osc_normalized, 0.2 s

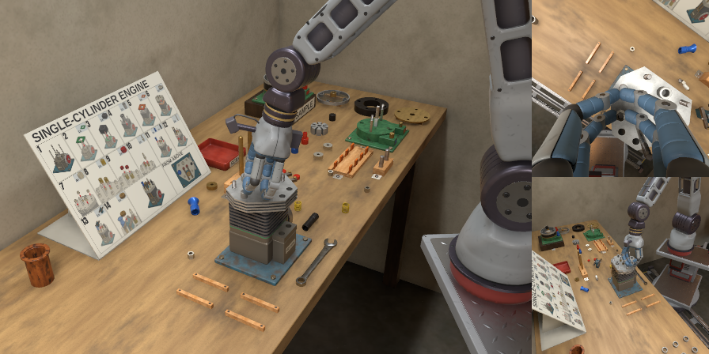R 723 -138 193, 26 2 -97, 6 -100 0, 0, tips 18 -7 143, 18 6 143, -18 12 145, -18 -12 146. Base. Camera 752 756 761, -4 -85 -52, -100 5 0

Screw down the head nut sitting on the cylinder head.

[0.003, -0.007, -0.001, -0.008, 0.044, -0.144, 1.00, 0.000, 0.120, -0.105, 0.000, -0.151, -0.170, 0.000, -0.150, -0.178, 0.000, 0.149, -0.184, 0.000, 0.000, 0.000]
